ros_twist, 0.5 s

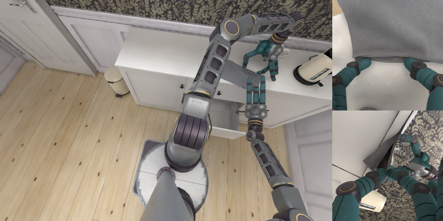R 504 671 890, 7 100 1, -53 3 85, 0, tips 0 -17 232, 37 139 226, 0 10 236, -37 125 232. L 484 865 889, -4 -11 -99, -94 33 0, 85, tips 0 58 232, 37 -161 210, 0 -56 234, -37 -164 206. Camera -36 63 1733, -8 36 -93, 98 19 0

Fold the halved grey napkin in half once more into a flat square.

right_twist: {linear: {x: 0.002, y: -0.009, z: 0.001}, angular: {x: 0.00, y: 0.00, z: 0.00}}
right_gripper: {position: 0.000}
right_thumb: {thumb_x: 0.000, thumb_y: 0.000, thumb_z: 0.000}
right_index: {index_x: 0.000, index_y: 0.000, index_z: 0.000}
right_middle: {middle_x: 0.000, middle_y: 0.000, middle_z: 0.000}
right_ring: {ring_x: 0.000, ring_y: 0.000, ring_z: 0.000}
left_twist: {linear: {x: -0.001, y: 0.000, z: -0.002}, angular: {x: 0.00, y: 0.00, z: 0.00}}
left_gripper: {position: 0.087}
left_thumb: {thumb_x: 0.000, thumb_y: 0.002, thumb_z: -0.002}
left_index: {index_x: 0.000, index_y: 0.000, index_z: 0.000}
left_middle: {middle_x: 0.000, middle_y: 0.003, middle_z: 0.001}
left_ring: {ring_x: 0.000, ring_y: 0.000, ring_z: 0.000}
